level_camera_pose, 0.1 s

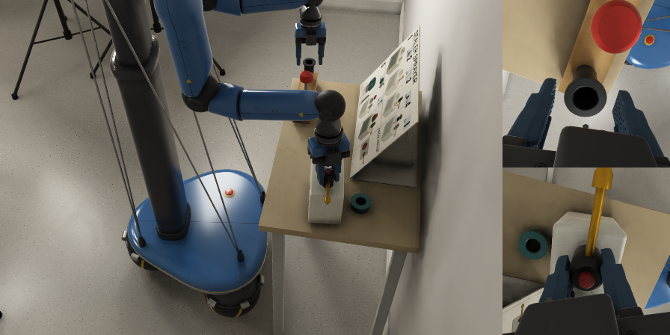R 157 1154 964, 4 99 -13, -98 1 -22, 30. L 146 1199 1498, 0 99 -14, -100 0 1, 60. Base. Camera 1326, -3 76 66, 100 4 0
R539788491504599487402501478030 L537800624500599486400500501060 B500500500

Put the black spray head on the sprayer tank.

R539789491504599487402500478042 L537800624500599486400500501025
